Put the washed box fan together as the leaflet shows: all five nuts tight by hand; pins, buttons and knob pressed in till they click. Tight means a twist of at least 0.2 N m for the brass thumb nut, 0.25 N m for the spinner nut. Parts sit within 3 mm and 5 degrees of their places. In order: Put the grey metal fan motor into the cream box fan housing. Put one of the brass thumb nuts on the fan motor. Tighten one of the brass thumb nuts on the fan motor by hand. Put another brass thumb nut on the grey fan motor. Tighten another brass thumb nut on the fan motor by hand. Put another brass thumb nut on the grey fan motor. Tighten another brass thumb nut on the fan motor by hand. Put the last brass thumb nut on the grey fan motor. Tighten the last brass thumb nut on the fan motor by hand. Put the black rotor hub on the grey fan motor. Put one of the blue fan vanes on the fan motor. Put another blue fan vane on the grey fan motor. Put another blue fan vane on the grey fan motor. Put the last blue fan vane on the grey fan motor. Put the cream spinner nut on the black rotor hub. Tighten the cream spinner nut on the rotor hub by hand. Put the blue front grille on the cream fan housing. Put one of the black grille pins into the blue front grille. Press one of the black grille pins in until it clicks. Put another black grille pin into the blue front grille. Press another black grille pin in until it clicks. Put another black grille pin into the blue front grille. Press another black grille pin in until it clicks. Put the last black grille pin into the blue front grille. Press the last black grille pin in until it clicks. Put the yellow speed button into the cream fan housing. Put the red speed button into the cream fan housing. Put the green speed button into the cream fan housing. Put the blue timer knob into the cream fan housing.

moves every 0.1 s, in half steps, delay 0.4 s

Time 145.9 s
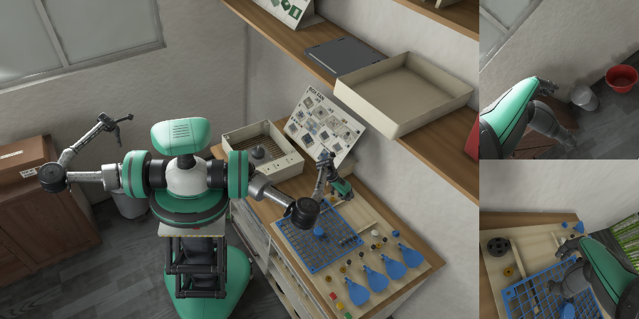C548 R624833480500600501590501456044t515519624i524578625m506578625r490540565l479539559e557767420 L345795551500600499541500409096t515512623i521394624m504394625r487393622l472396602e320749451

R582502409498524498500t500501500e517510520
R580506412500522498500t500508499i500497500m500497500r500500498l501500498
R573528421500520498500t500501500i500499500m500500501r501500500l501500500
R562552432500516498500t500505500i500496500m500497500r500500499l500500499
R541572459500512498500t500496501i500500501m500499500r500500501l500500501
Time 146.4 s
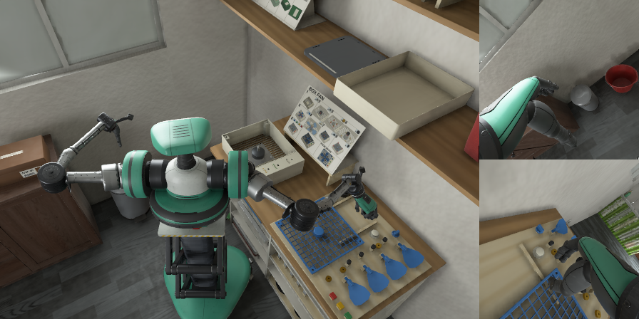C548 R644833457500600500580501440040t515520624i524575625m506575625r490540566l478539559e558768422 L345794551500600499541500409096t515512623i521394624m504394625r487393622l472396602e320749451

R524580479
R509568495498502498500i500501500
R502548502
R500524504
R500508502
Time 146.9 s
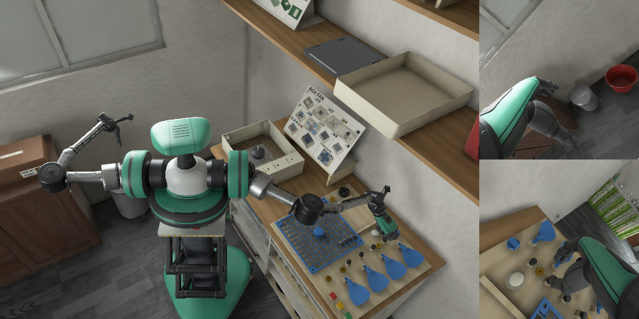C548 R660848439500600501570501429035t515522624i524573626m506573625r490540566l479539559e564775432 L345795551500600499541500409096t515512623i521394624m504394625r487393622l472396602e320749451

hold
hold
hold
hold
R500514498
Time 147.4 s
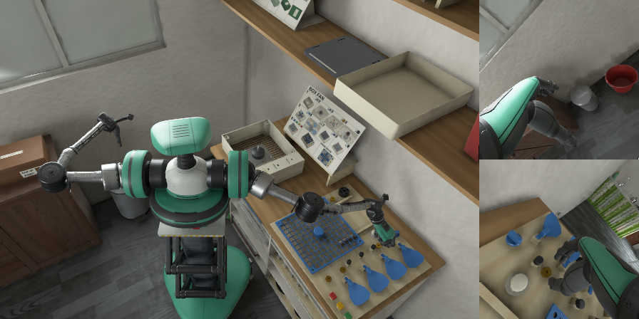C548 R661855439500600500570500429037t515521624i524573625m506573625r490540566l479539559e565777435 L345795551500600499541500409096t515512623i521394624m504394625r487393622l472396602e320749451

R502532496
R502542498502502500500
R502544500
R502538500
R500530500e500528514
R500516500
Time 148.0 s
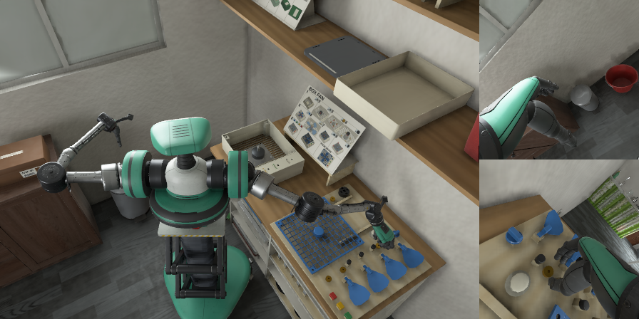C548 R661860439500600500570500428037t515521624i524573625m506573625r490540566l479539559e566780438 L345795551500600499541500409096t515512623i521394624m504394625r487393622l472396602e320749451

hold
hold
hold
Rt500503500i500497500m500498500
Rt500505500i500495500m500495500
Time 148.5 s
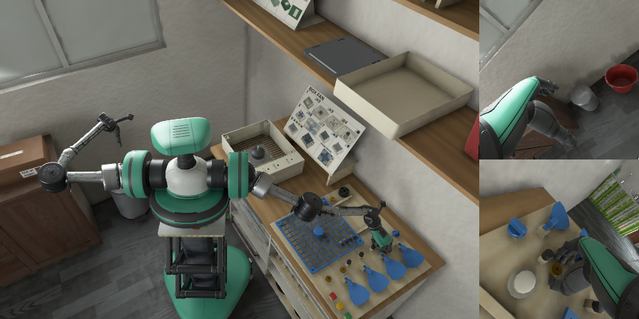C548 R661867439500600501570500428037t515521624i524573625m506573625r490540566l479539559e566785441 L345795552500600499541500409096t515512623i521394624m504394625r487393622l472396602e320749451

Rt500505500i500495500
Rt500505500i500495500m500495500
Rt500504500i500495500m500495500
Rt500504500i500495500m500495500
Rt500504500i500495500m500495500
Rt500501500i500499500m500499500
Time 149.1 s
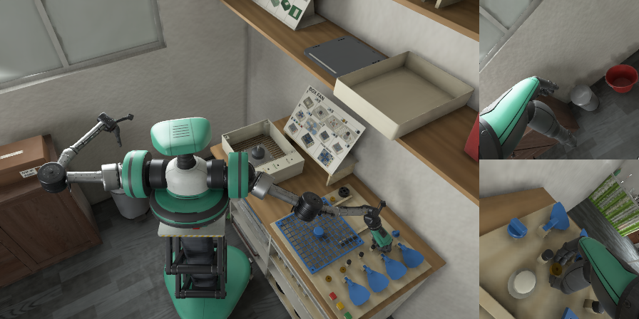C548 R661867439500600501570500428024t515527624i524566625m506567625r490540566l479539559e566785441 L345795551500600499541500409096t515512623i521394624m504394625r487393622l472396602e320749451

Rt500506498i500498499m500498499
Rt500511497i499496498m500496498r500500497l500500498
Rt501514496i499494498m500494497l501500497
Rr500500497
Ri499494499m500493498r500500497l501501497
Rr500500497
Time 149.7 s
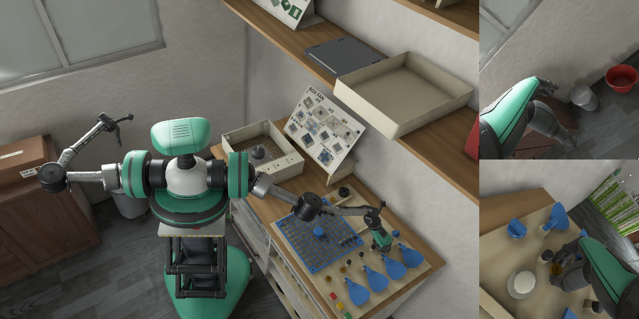C548 R661867439500600501570500428019t515529624i524563625m506564625r490540565l479539559e566785441 L345795552500600499541500409096t515512623i521394624m504394625r487393622l472396602e320749451

Rr500500497l500500498
Rr500500497l500500498
hold
R500496500i499494498r500501498l500501498
R498478500
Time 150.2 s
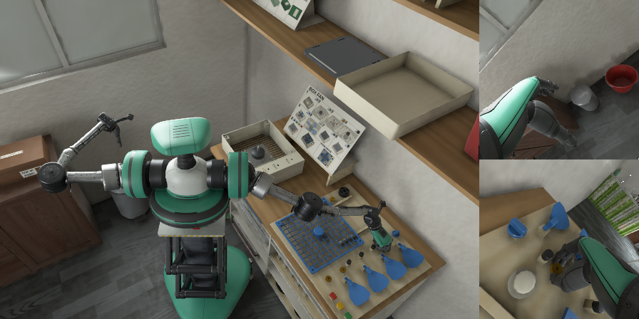C548 R661867439500600501570500428018t515530624i524563626m506564626r490540560l479540554e566785441 L345795551500600499541500409096t515512623i521394624m504394625r487393622l472396602e320749451

R498456500
R498432502m499493497r499501499l500501499
R495416507500498500500
R486410516500492500500
R476410531500488500500r500502499
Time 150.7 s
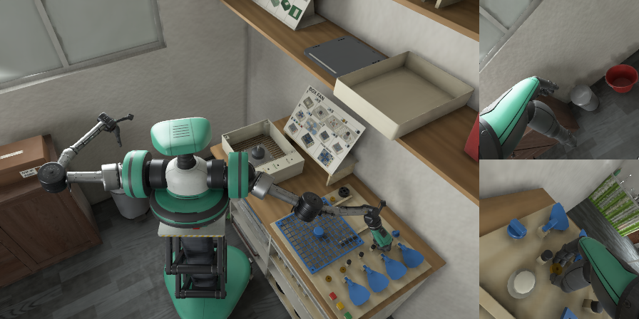C548 R661862439500600500570500428018t515530624i524562625m506564626r491541557l479541552e565783438 L345795552500600499541500409096t515512623i521394624m504394625r487393622l472396602e320749451

R460424553500480500500
R446442573500472500500
R436466586500466502500
R429486595500464502500
R424496600500462502500e483498480
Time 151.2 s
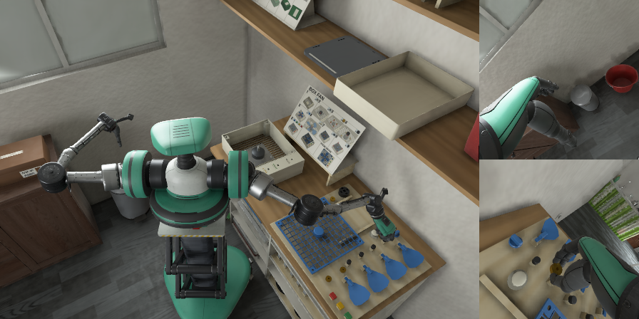C548 R656840446501600500576500435018t516530624i524562625m506564625r490543556l478542551e561772426 L345795551500600499541500409096t515512623i521394624m504394625r487393622l472396602e320749451

R422500602500462502500e491502489
R424502604500462502500e495500495
R424502604500462502500
R422502602502460502500
R422502602502460502500
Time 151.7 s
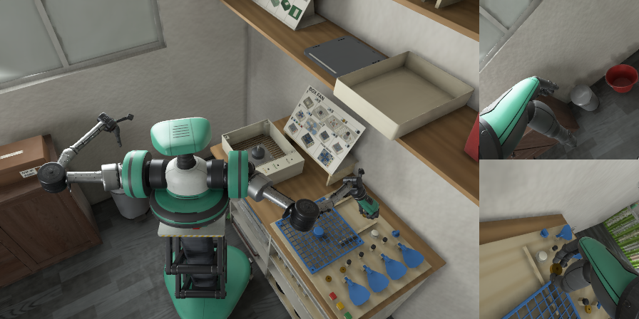C548 R639835468501600500591499459018t516530624i524562625m506564625r490543556l478542551e556768419 L345795552500600499541500409096t515512623i521394624m504394625r487393622l472396602e320749451

R424500602500462500500e517502520
R424500602500462500500e522508530
R424500602500462502500
R425500600500462502500
R425500600500462502500
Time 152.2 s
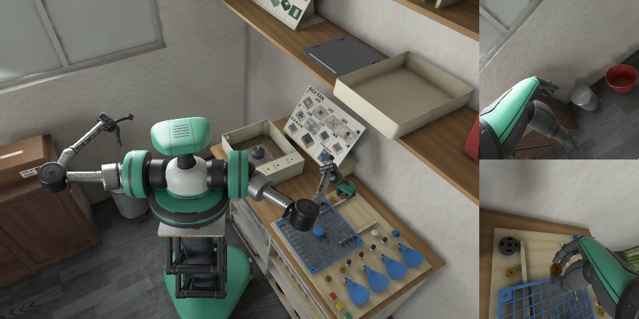C548 R616836498501600500600499497018t516530624i524562625m506564625r490543556l478542551e558767422 L345795551500600499541500409096t515512623i521394624m504394625r487393622l472396602e320749451

R424500600502462500500
R424498602502462500500e531504559
R424498602500462502500e530508567 Le500500500
R426498602500462502500e529500573
R424502600500462500500e526502577
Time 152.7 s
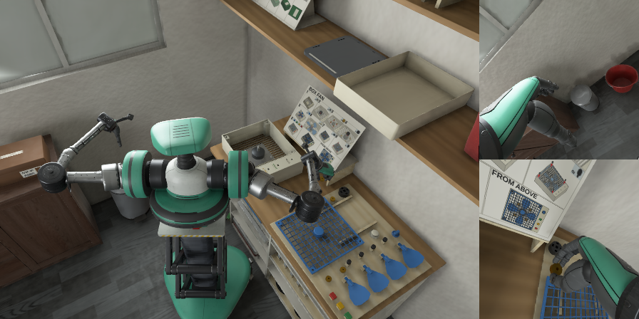C548 R595836525500600500595500532018t516530624i524562625m506564625r490543556l478542551e566767434 L345795551500600499541500409096t515512623i521394624m504394625r487393622l472396602e320749451

R424496602502462500500e520498582
R424500600502462500500
R425498600502462500500
R425498600500464502500
R424498600500464502500
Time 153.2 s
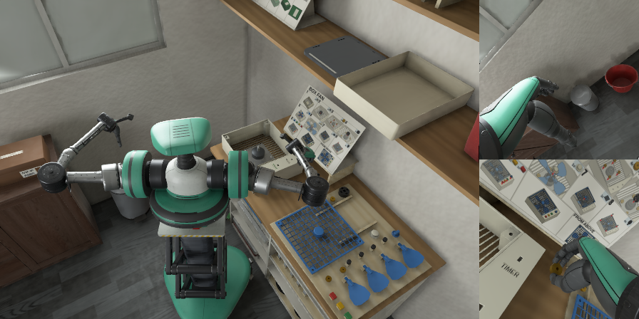C548 R575836552500600500577501563018t516530624i524562625m506564625r490543556l478542551e573768455 L345795552500600499541500409096t515512623i521394624m504394625r487393622l472396602e320749451

R424498600502462500500
R425498600502462500500
R425500598502462500500t500512497e475492596
R425506598502464500500
R431518593502466500500
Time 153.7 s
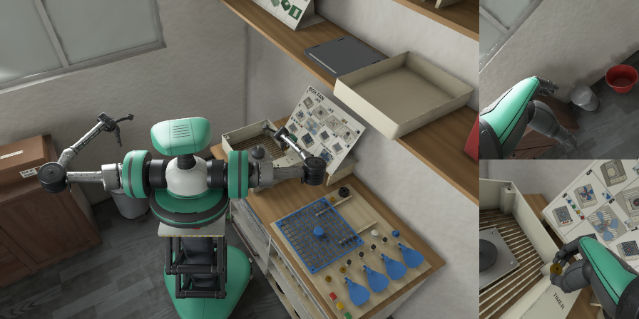C548 R556836576499600499554501584018t516530624i524562625m506564625r490543556l478542551e572767480 L345795552500600499541500409096t515512623i521394624m504394625r487393622l472396602e320749451

R443544577500470502500
R457566560502476502500
R474582537502486500500
R488586518502494500500
R499572506e482524520
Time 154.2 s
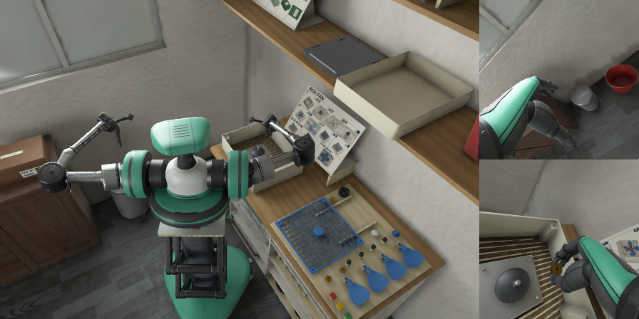C548 R536839602500600499523501597018t515529624i524562625m506563625r490543556l478542551e563767505 L345795552500600499541500409096t515512623i521394624m504394625r487393622l472396602e320749451

R504552500
R504524500
R502508498
hold
hold
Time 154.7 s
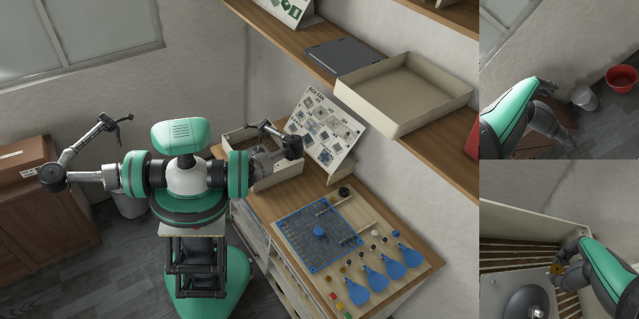C548 R531860609499600499513501599018t515529624i524562625m506563625r490543556l478542551e556774514 L345795552500600499541500409096t515512623i521394624m504394625r487393622l472396602e320749451

hold
R504502500
R504504500
R504504500
R500504500
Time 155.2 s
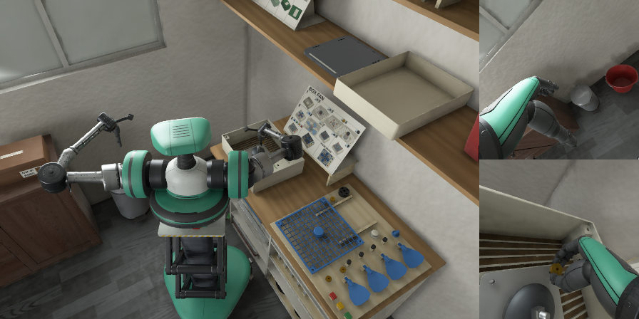C548 R531861609500600500514500599018t515529624i524562625m506563625r490543556l478542551e556775514 L345795552500600499541500409096t515512623i521394624m504394625r487393622l472396602e320749451

R500504498
R500506498
R500504500
R500504500
R500504500
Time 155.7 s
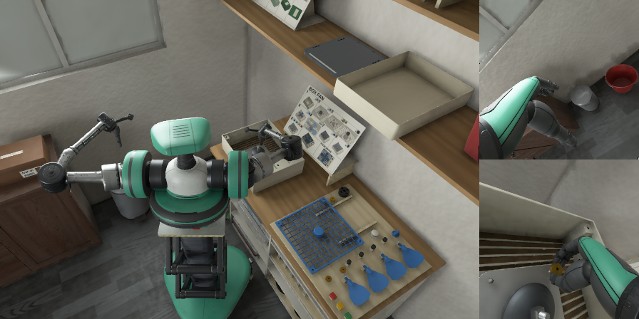C548 R532862609500600500514500599018t515529624i524562625m506563625r490543556l478542551e556775514 L345795551500600499541500409096t515512623i521394624m504394625r487393622l472396602e320749451

R500506500
R500506500
R500506500
R500504500
R500504500
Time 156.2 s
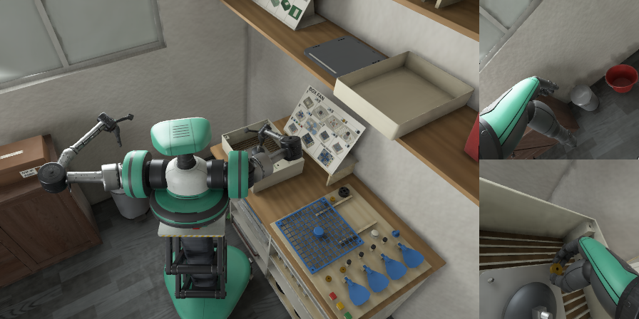C548 R532864609500600500514500599018t515529624i524562625m506563625r490543556l478542551e555776514 L345795552500600499541500409096t515512623i521394624m504394625r487393622l472396602e320749451

R502504500
R502502500
hold
hold
R502502500498546500500t500506498i500497499m500497498e489518507
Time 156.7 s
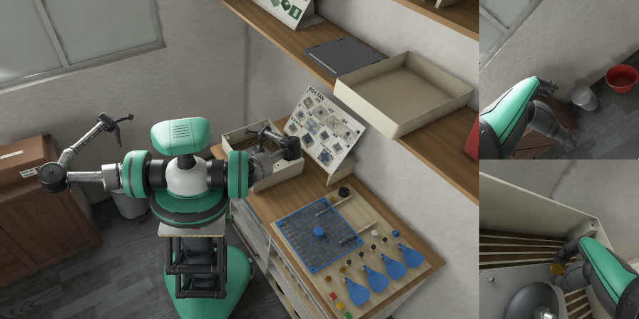C548 R531865609500600500514500599018t515529624i524562625m506563625r490543556l478542551e555777514 L345795551500600499541500409096t515512623i521394624m504394625r487393622l472396602e320749451

R502502500498592500500t500501500i500500501m500500501
R502504500500612500500i500499500m500499500
R502504500498612500500t500501500i500499500
R500502498498612498500e421522560
R500502498496610498500
R500502498496596498500
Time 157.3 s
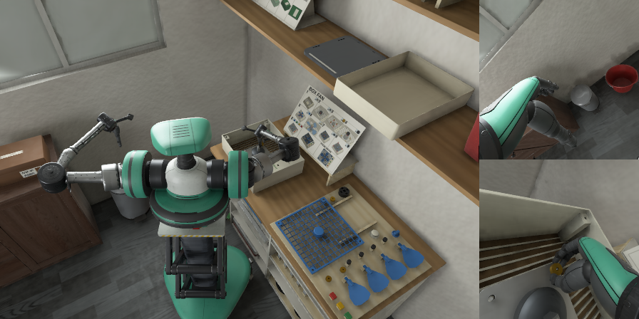C548 R532865609499600500562501579021t515528625i524563626m506564626r490543556l478542551e550781519 L345795551500600499541500409096t515512623i521394624m504394625r487393622l472396602e320749451

R498502498498580498500t502503500i499499499
R498502498498570498500t502502499i499500499m500502500
R498502496498546500500t503497499i499507499m500507500r500499501l500499501
Ri499508499r500500503l501498503
R500500498500500500500t502496500i499507500r500499504l501498505
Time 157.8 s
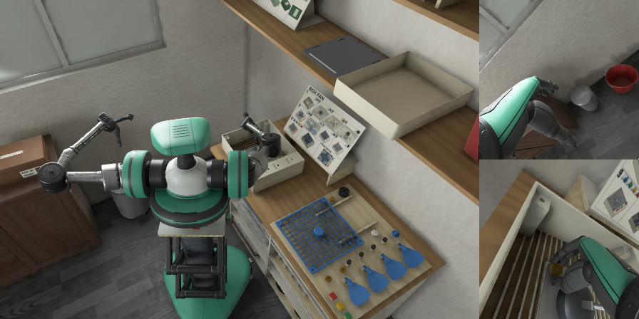C548 R532865609499600500600501499021t514527625i524563626m506563625r490543556l478542551e527787531 L345795552500600499541500409096t515512623i521394624m504394625r487393622l472396602e320749451

Rt499499500i500502500m501501500r500497504l500500504
Rr500498505l500500502
Ri501499500r500499505l500500502
hold
R500500502500500498500r500500502l500500502
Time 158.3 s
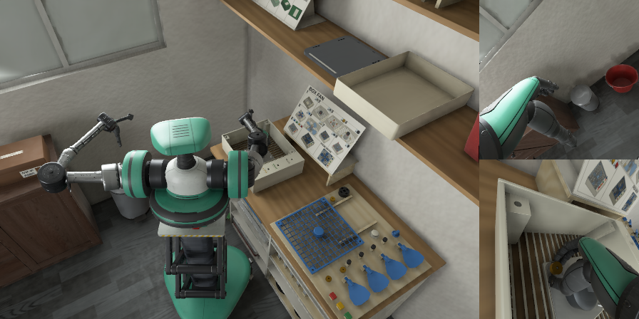C548 R532866608499600500598501480032t516523624i523571625m506570625r490541560l479540556e519789534 L345795552500600499541500409096t515512623i521394624m504394625r487393622l472396602e320749451

R500498502r500500501
R500498504500478498500l500500501
R500498502502450498500l501500501e574484479
R502498500502434500500
R502498498500420500500
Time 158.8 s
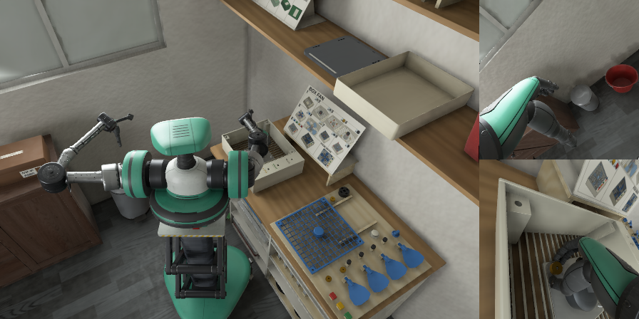C548 R532866609500600500598500480031t515524624i524570625m507570625r490540565l478539558e518789534 L345795552500600499541500409096t515512623i521394624m504394625r487393622l472396602e320749451

R500498500500404500500
R498498498500394500500e590472445
R500498498502390502500t500499500i500501500
R500498498500388502500
R500498498500388502500t500508499i499497500m500496499r500500499e549474456
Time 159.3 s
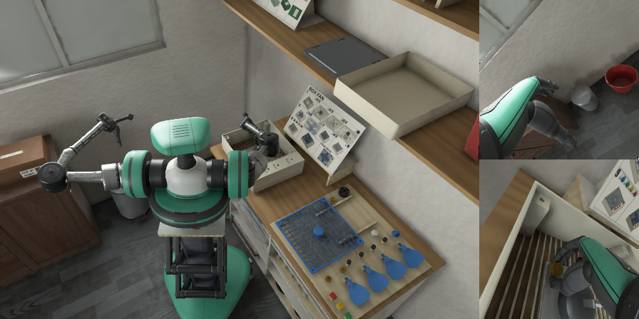C548 R532866609501600499590499544031t515524624i524570625m507570625r490540566l479539559e540784526 L345795552500600499541500409096t515512623i521394624m504394625r487393622l472396602e320749451

R502498500502418502500t500501500i500499500m500497500r500500501
R504498502502464502500t499502501i500494501m500496501
Rt500501501i500492501m500496501
R500500502502502500500t500503500i500496500m500495500
R500500500500530500500t500505500i500496500m500500499
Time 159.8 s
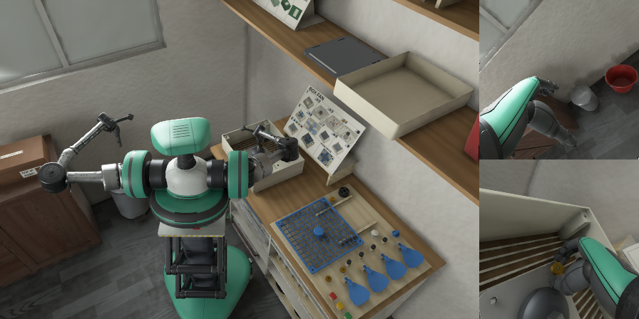C548 R531866608501600499522501598026t515527623i523569625m507568625r490540566l479539559e555778514 L345794551500600499541500409096t515512623i521394624m504394625r487393622l472396602e320749451

R500500500500572502500t501509498i500495498m499495498r500500499e477508525
R500500502500600500500t502520494i498489497m499489496r500500497l500500498
R502500502500610498500t504529488i497484494m499483493
R502500500500612500500t503528489r500500497l501500497e426522557
R502500500498612500500r500500497
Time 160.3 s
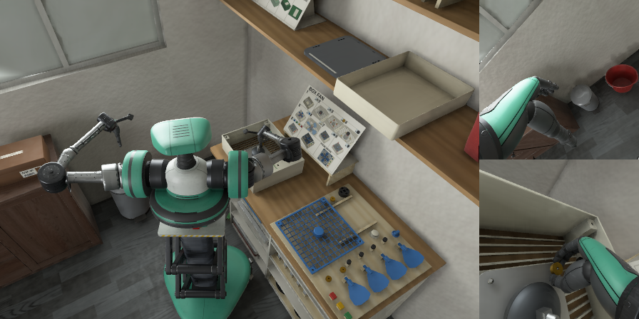C548 R531866608500600499537501593020t515529625i524563626m506565626r490540566l479540559e553779516 L345795551500600499541500409096t515512623i521394624m504394625r487393622l472396602e320749451

R502502500498602498500t502526490i498486495r500500497l501500498
R500502498498582498500t502525491i498488496m500487495r500500497l500500498
R500502498498568500500t502523492i499490497m500488496r500500497l500500498
R500502498498558500500t501516495i499492498m500491497
R500504496498534500500t500506499i499497499m499497499r500500501l500500501
